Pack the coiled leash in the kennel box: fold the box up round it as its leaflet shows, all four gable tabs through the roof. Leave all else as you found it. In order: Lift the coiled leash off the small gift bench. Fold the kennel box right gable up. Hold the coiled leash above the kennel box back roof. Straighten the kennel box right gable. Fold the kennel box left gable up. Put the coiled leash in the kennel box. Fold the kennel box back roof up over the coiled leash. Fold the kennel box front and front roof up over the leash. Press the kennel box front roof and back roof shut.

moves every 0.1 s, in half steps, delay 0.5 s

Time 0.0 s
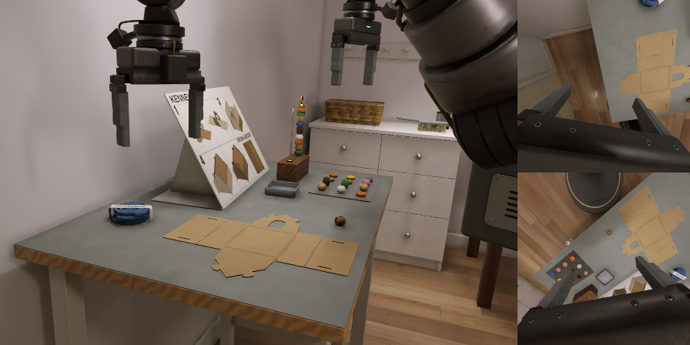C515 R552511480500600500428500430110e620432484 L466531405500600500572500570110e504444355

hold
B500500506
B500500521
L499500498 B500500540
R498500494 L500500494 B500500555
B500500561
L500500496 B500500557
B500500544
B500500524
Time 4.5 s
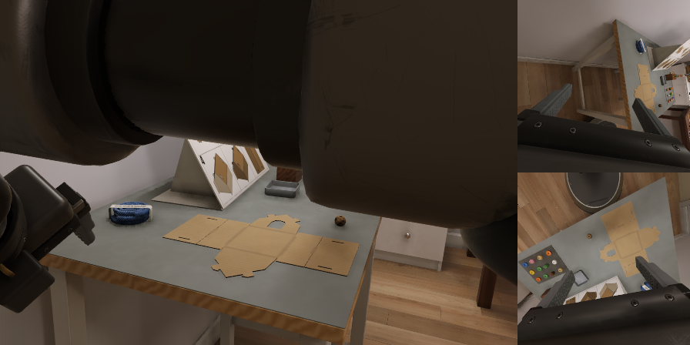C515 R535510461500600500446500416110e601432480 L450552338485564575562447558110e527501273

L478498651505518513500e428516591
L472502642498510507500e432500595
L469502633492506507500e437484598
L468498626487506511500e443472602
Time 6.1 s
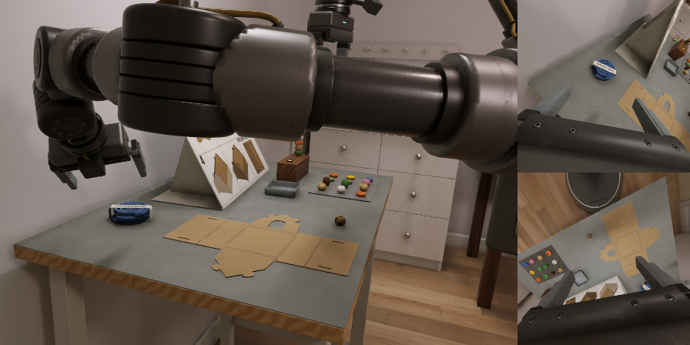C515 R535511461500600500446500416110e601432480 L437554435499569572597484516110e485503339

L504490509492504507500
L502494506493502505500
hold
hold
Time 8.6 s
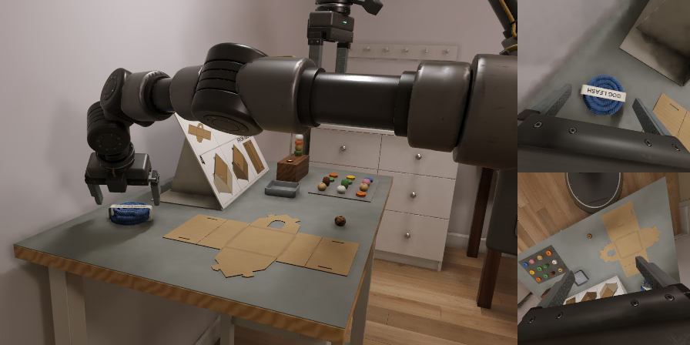C515 R535511461500600500446500416110e601432480 L434577467497582557600500506110e494510392

hold
L500500500500500500494
hold
hold
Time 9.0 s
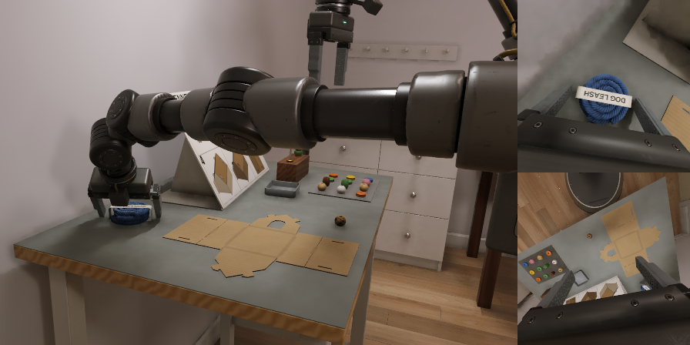C515 R535511461500600500446500416110e601432480 L435584469497582557600500505110e497518398

L500500500500500500494
hold
L500500500500500500494
hold
L500498500500500500494
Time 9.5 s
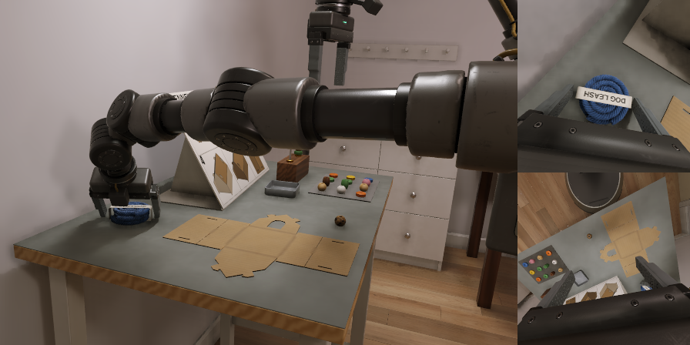C515 R535511461500600500446500416110e601432480 L435584469497582557600500505104e497518398

hold
L500498500500500500494
hold
hold
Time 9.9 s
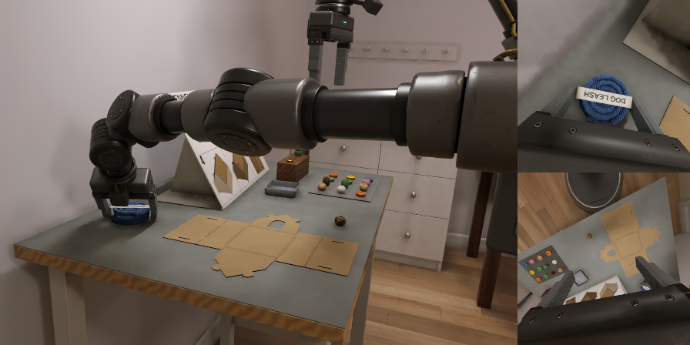C515 R535511461500600500446500416110e601432480 L435584469497582557600500505092e497518398

hold
hold
R499504509500508500494 L505484496
R497510519500514500486 L510468494
R494518524500520500500 L513454495
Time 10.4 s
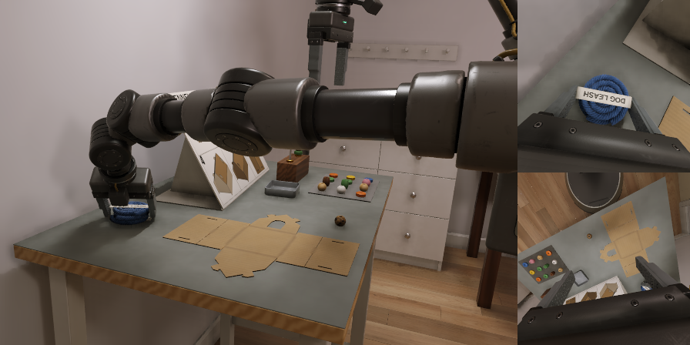C515 R535511461500600500446500416110e601432480 L434584469497582557600500505087e497518399

R494520524500522500489 L517456495
R495522526500524500500 L521468494500502500500
R494524528500524500491 L525482492500504500500
R494528528500524500500 L531492492500508500500
R494530528500526500490 L535494491500510500500
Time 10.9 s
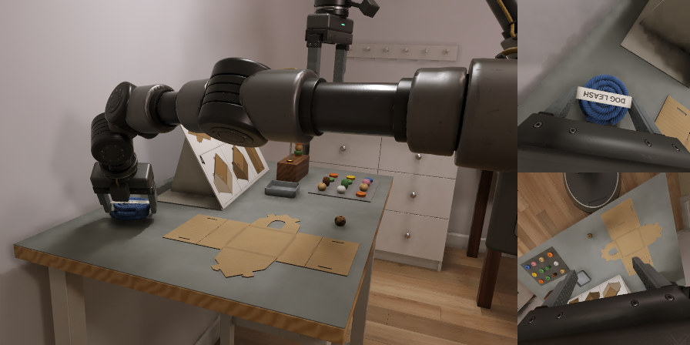C515 R535512463500600500441500420096e601433481 L435580468497582557600500506087e495515396

R494532528500528500500 L543498489500510500500
R492534529500528500489 L547496488502512499500
R491540527500530500500 L552498486501512497500
R489544528501530502490 L555498482499512498500
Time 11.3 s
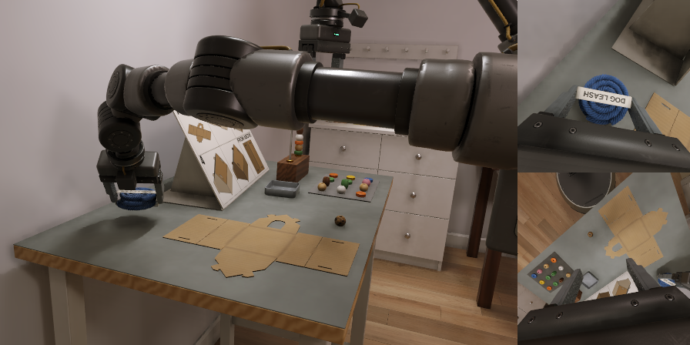C515 R533517469500600500427500432079e598436486 L441575467498582557600500503087e491507385

R489546526501530502500 L562498482499514498500
R490548523500532500489 L565496481500514500500e492486454
R491550521500532500500 L568496477500514500500e491490450
R491552521500532500489 L570498475500514500500e494492451
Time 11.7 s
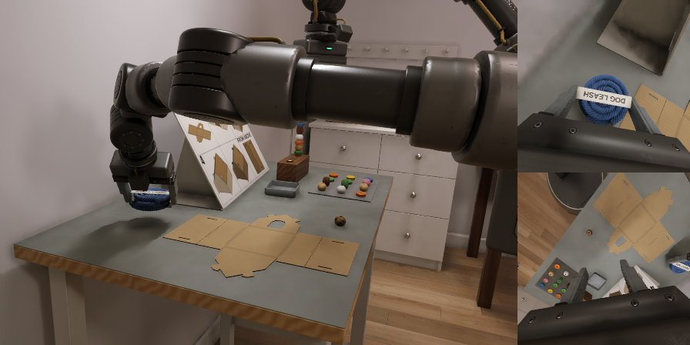C515 R532524475500600500415500447058e595441491 L449574465502582558600500496087e488506376

R491554521500532500500 L570498475499514498500
R491556516500532500489 L570500475499514498500
R491554516501532502500 L570496477500514500500
R493556516501532502493 L572500476500512500500
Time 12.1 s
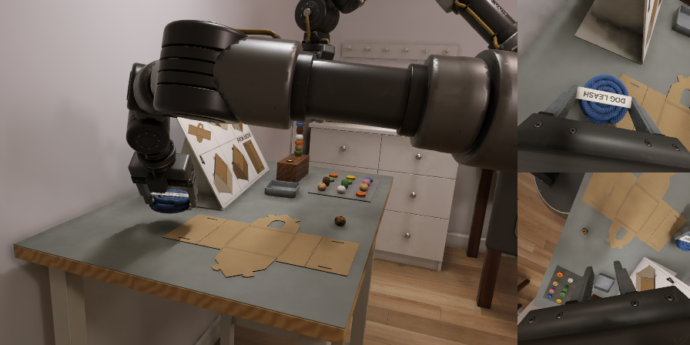C515 R530533479500600500407500464037e592445496 L460574461506582557599501488087e486505369

R494556513500530500500 L570502477499512498500
R493556514500530500495 L565502479499512498500
R492554512502528499500 L561500480499514498500
R494554511502526499500 L557498482500514500500e498492479
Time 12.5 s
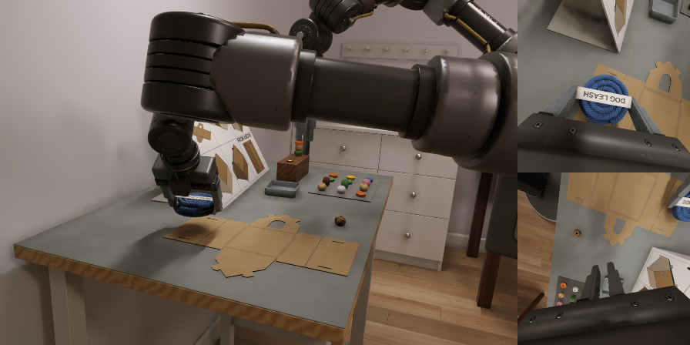C515 R528545483500600500401500488014e587455501 L475574456512582556598501478087e485504358

R492556507504522500500 L554496483502512499500
R491560506504520500500 L550498485500510500500
R490562502504518500500 L544506487
R492562501502516499500 L539514489
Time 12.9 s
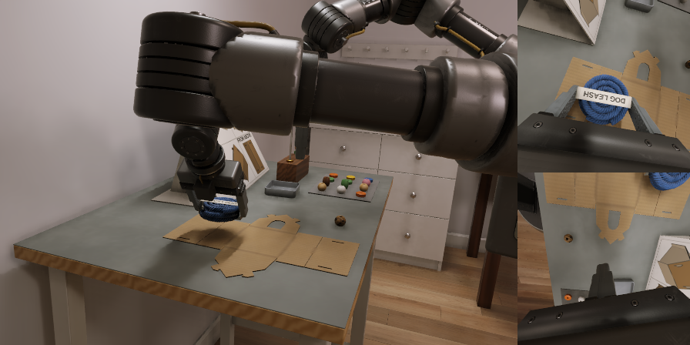C515 R527554485500600500400500506000e584461504 L487574452516582555596500471087e484504354

R492560501502516499500 L534522489
R492558501504516499500 L532528489
R489554500504514500500 L529530491
R493550498503512501500 L525530492
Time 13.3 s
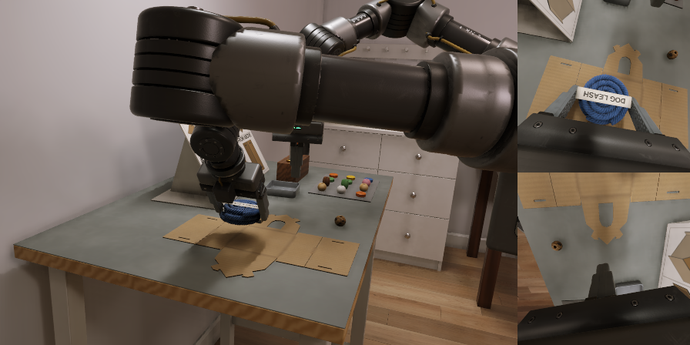C515 R525566487501600502402500521000e579468506 L497574449520582553593500464087e484503351

R496532500503508501500 L515520494
R500514500
hold
hold
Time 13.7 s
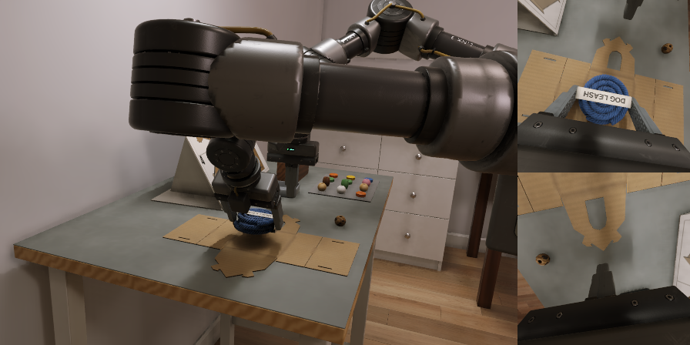C515 R523578487502600504405501532000e574477505 L504578446521582553593500464087e484506349

hold
hold
L501502502
L502504499
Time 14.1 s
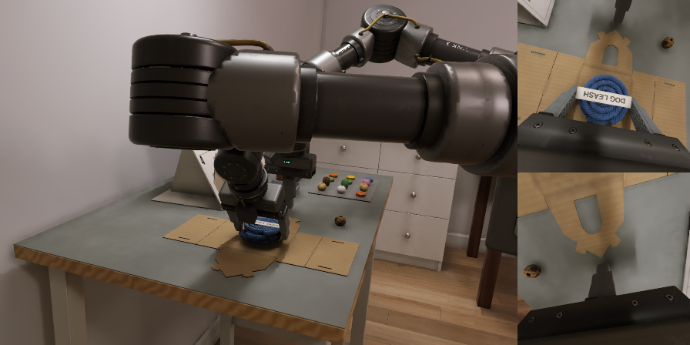C515 R522583487502600505407500536000e571482504 L506582446521582553593500464087e484509349

L502506499
L502506499
L503506501
L502504499
hold
L499502498
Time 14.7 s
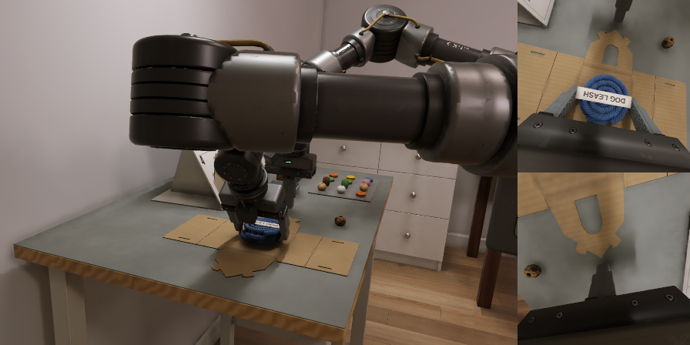C515 R522583487502600505407500536000e571482504 L506582446521582553593500464087e484509349

L500502500
L500504500
hold
L500506500
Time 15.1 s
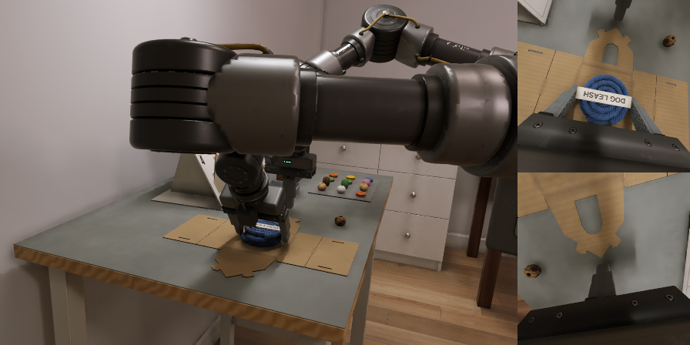C515 R522583487502600505407500536000e571482504 L507583446521582553593500464087e484510349

hold
hold
L500508500500500500500
hold
L501510502
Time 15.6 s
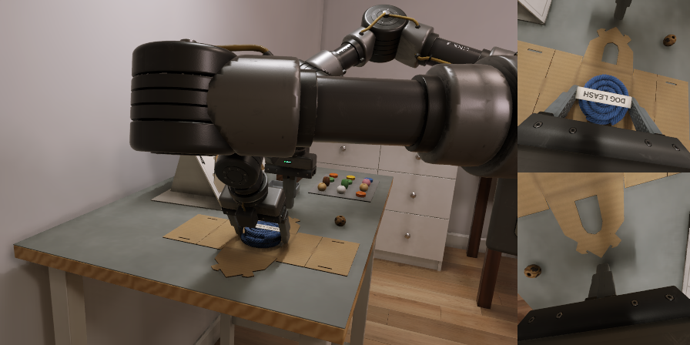C515 R523583487502600505407500536000e571482504 L507584445521582553593500464087e484510349

L501512502
L500500500
hold
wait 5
R499504498
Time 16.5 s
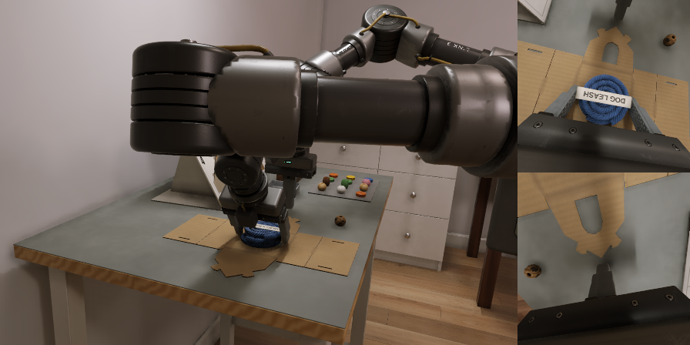C515 R522583487502600505407500536000e571482504 L507584445521582553593500464087e484511349

R499508496 L503500501
R499512496
R499512498
R502510499 L500500500
R503506501
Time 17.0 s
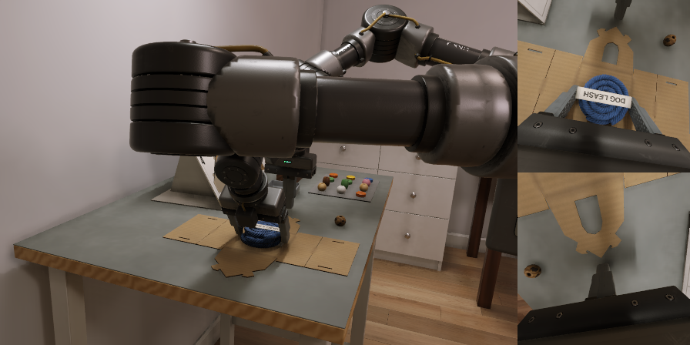C515 R522583487502600505407500536000e571482504 L507584445521582553593500464087e484511349

hold
R500502500
hold
R500502500
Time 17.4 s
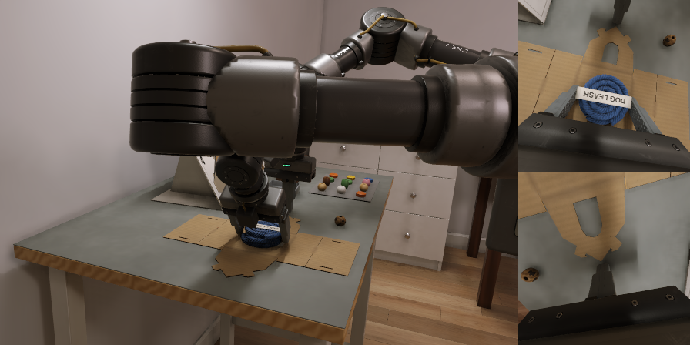C515 R522585486502600505407500536000e571483504 L507584446521582553593500464087e484511349

R500502500
hold
R500502500
hold
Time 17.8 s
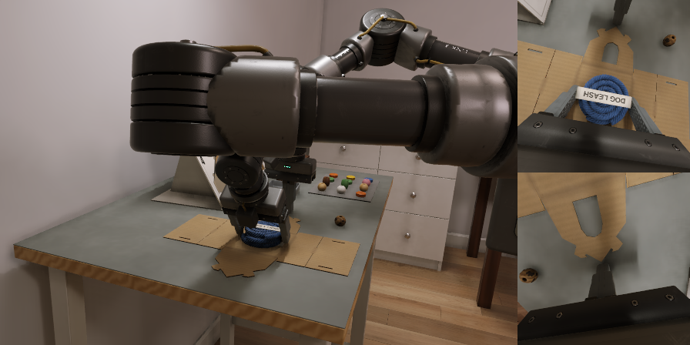C515 R522586486502600505407500536000e570484504 L507584446521582553593500464087e484511349

R500502500
hold
R500502500
hold
R500502500
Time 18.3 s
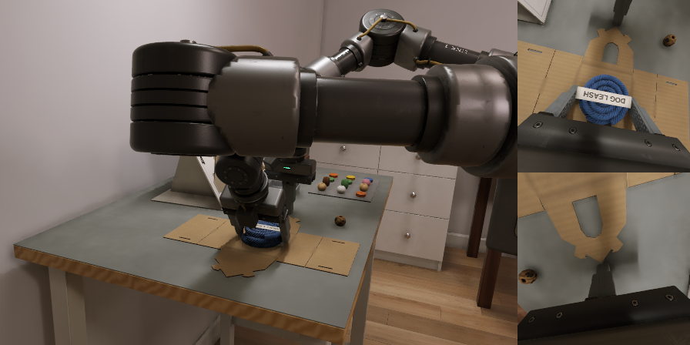C515 R522587486502600505407500536000e570485504 L507584446521582553593500464087e484511349

hold
R500500500
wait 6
L500504500
L500510500
L500514500
hold
L500516500
hold
hold
hold
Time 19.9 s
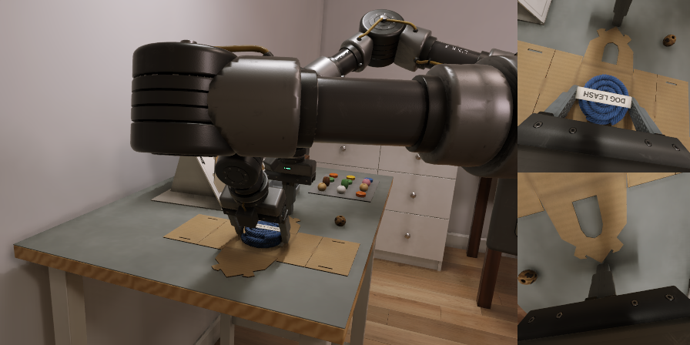C515 R522587486502600505407500536000e570485504 L507584446521582553593500464087e484511349

R497502499
hold
R497502497
R497502497
R497502497
R497502497
R496502495
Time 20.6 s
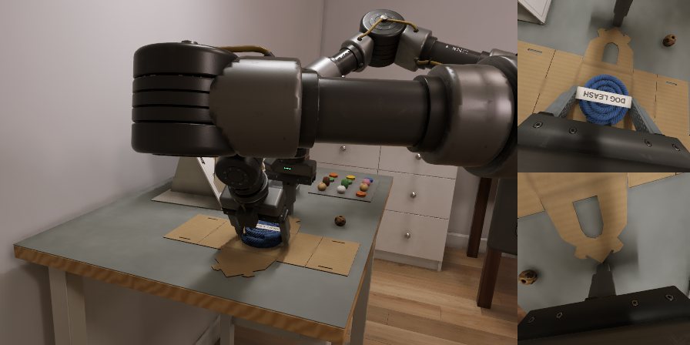C515 R522587486502600505407500536000e570485504 L507584446521582553593500464087e484511349

hold
hold
R496498495
R496492495
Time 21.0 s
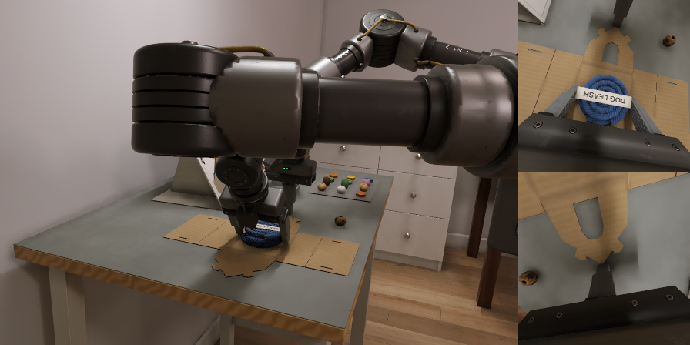C515 R522587486502600506407500536000e570485504 L507584446521582554593500464087e484511349

R496488495
R496488495
R496488495
R496486495
R497482493
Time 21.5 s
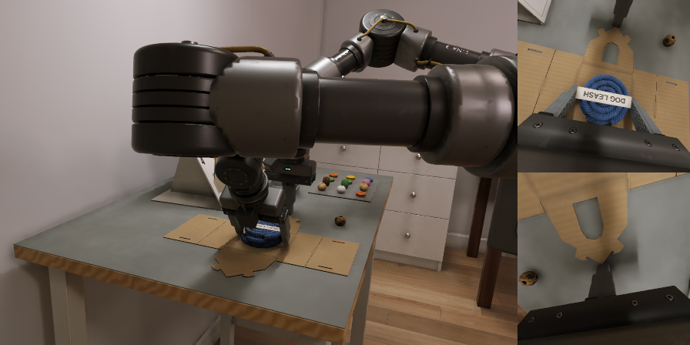C515 R522587486502600506407500536000e570485503 L507584446521582554593500464087e484511349

R497480493496500501500
R496478491493500503500
R494478491491500504500
R494478490488498503500
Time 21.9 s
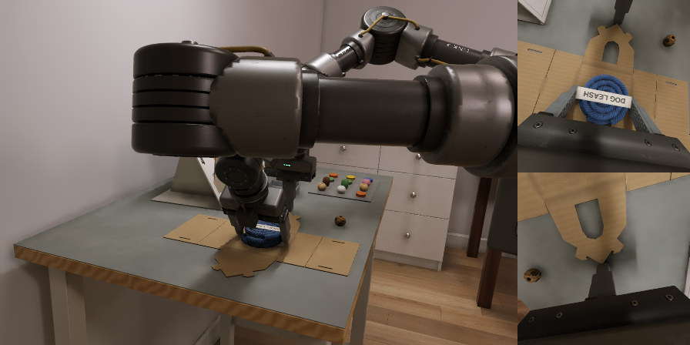C515 R522584486502600506407500536000e570483503 L507584446521582554593500464087e484511349

R493478488488498503500
R493478488487500505500
R493478488487500505500
R492478486487500505500
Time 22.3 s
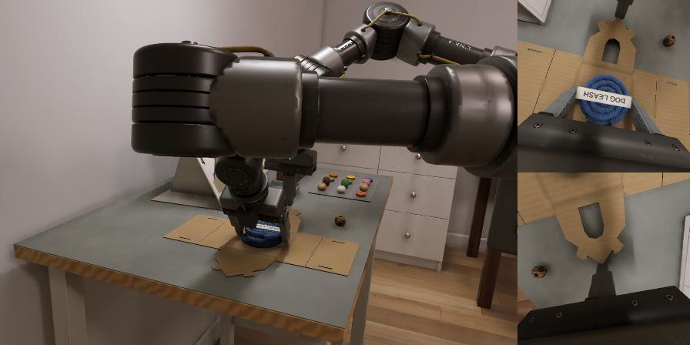C515 R522580485501600504407499537000e572480504 L507584446521582554593500464087e484511349

R492480486489500504500
R492480484487500505500
R492484486488500503500
R494490491492500501500
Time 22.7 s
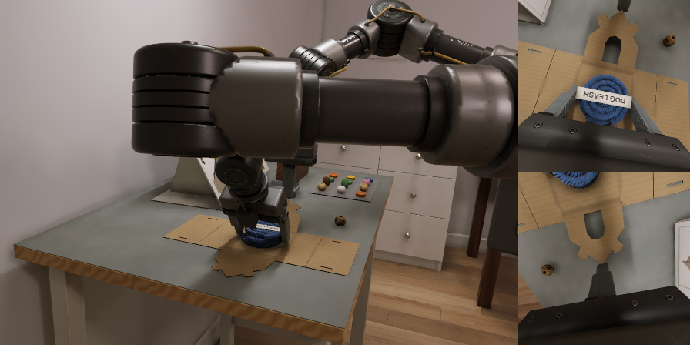C515 R521576483499600498407500536000e574478507 L507584446521582554593500464087e484511349

hold
hold
hold
hold
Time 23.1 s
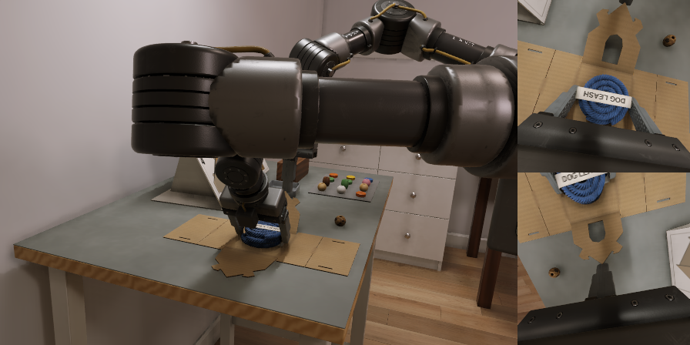C515 R520571480495599489407499536000e577477510 L507584446521582554593500464087e484511349

hold
R496504501
hold
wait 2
R495498493493500503500
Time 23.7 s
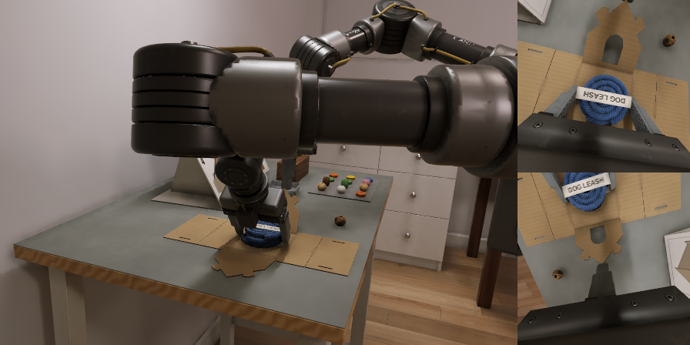C515 R520570479495599486407500536000e578477511 L507584446521582554593500464087e484511349

R492494486485500506500
R490490480478500509500
R489490477478500509500
R486490471476500510500
R485492467476500510500
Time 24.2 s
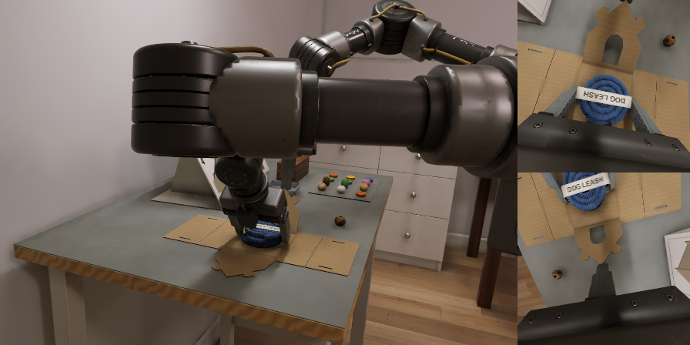C515 R519570479495599486407500536000e578478512 L507584446521582554593500464087e484511349

R483492464478500509500
R482492460480500508500
R482494455481500505500
R482494455483500505500
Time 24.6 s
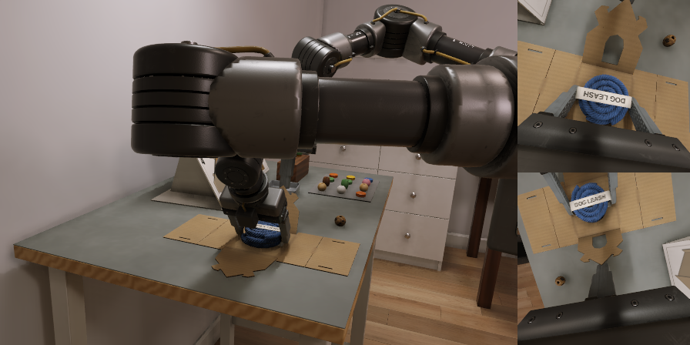C515 R518568475489596473407500536000e581481518 L507584446521582554593500464087e484511349

R481498458487500505500
R482500460489500504500
R483506464493500503500
R486508469494500502500
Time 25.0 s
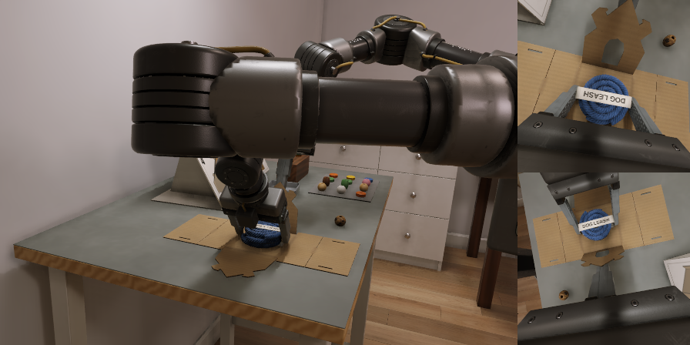C515 R515566468484590461407499536000e582485521 L507584446521582554593500464087e484511349

R489508477496500501500
R492506486
hold
hold
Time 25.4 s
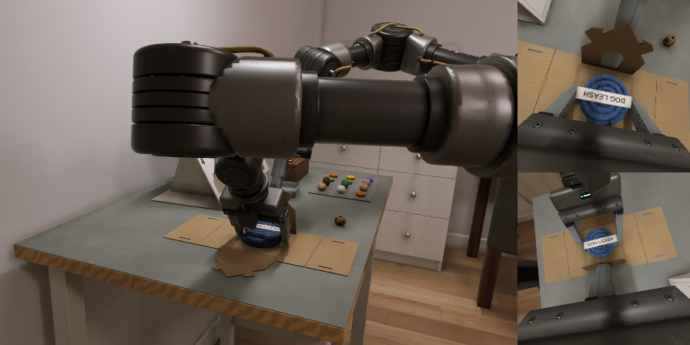C515 R512565460481586452407500536000e581489521 L507584446521582554593500464087e484511349

hold
R503498512
R507496523
R511496534
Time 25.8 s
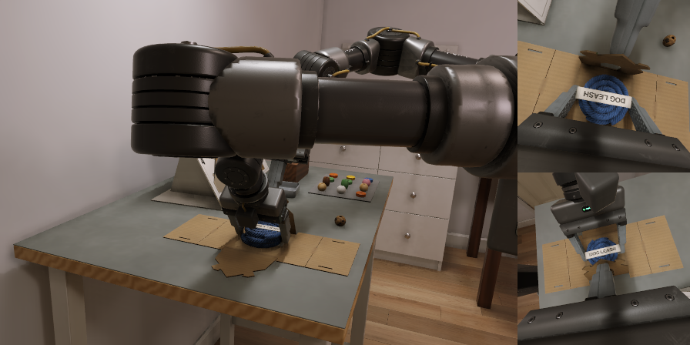C515 R510566455480584450407500536000e578491519 L507584446521582554593500464087e484511349

R513498538
R513500538
R512502536
R507504529
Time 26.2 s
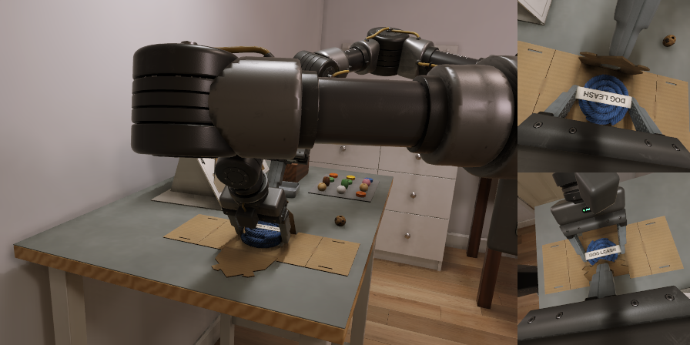C515 R510566455480584450407500536000e578491519 L507584446521582554593500464087e484511349

R504506522
hold
hold
hold
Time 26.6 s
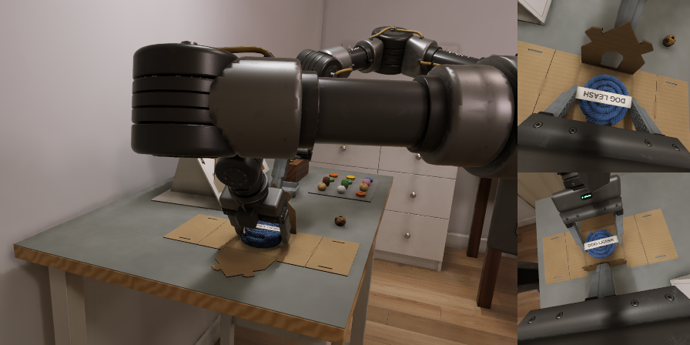C515 R513565462480584450407500536000e583490524 L507584446521582554593500464087e484511349

R502506510
R505510519
R509514529
R510514531
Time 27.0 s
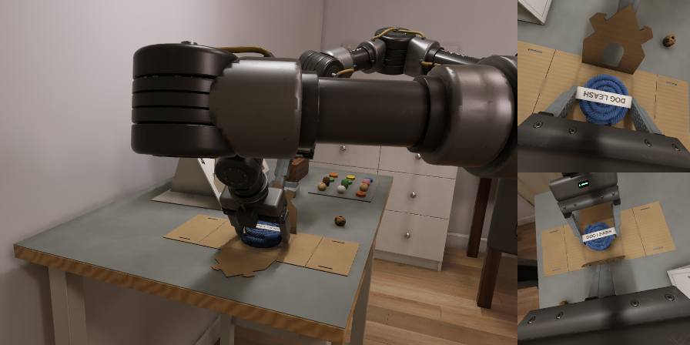C515 R514566466480584450407500536000e585490526 L507584446521582554593500464087e484511349

R508514527
R506514521
hold
R500504506
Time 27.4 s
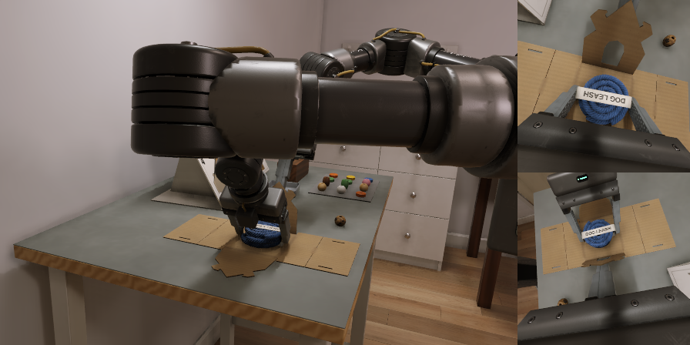C515 R515567468480584450407500536000e586491527 L507584446521582554593500464087e484511349

hold
hold
hold
R500508511
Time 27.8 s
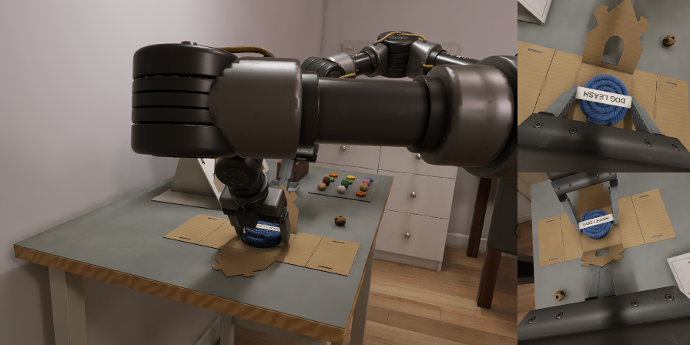C515 R517570473480584450407500536000e588492530 L507584446521582554593500464087e484511349

R504514522
R507522529
R509524529
R508526527e511508511
R507526523e507508508
R503522518
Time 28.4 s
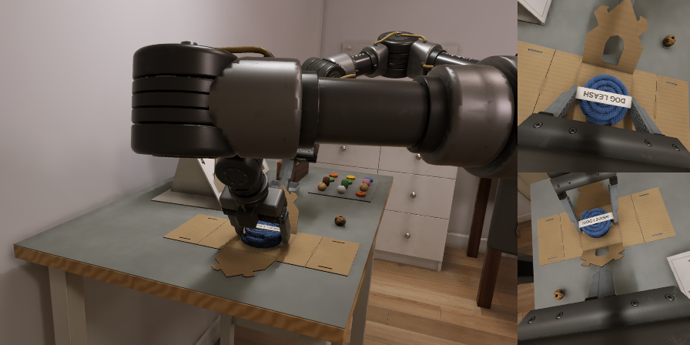C515 R517570474480584450407500536000e589493530 L507584446521582554593500464087e484511349

R501516513
hold
hold
hold
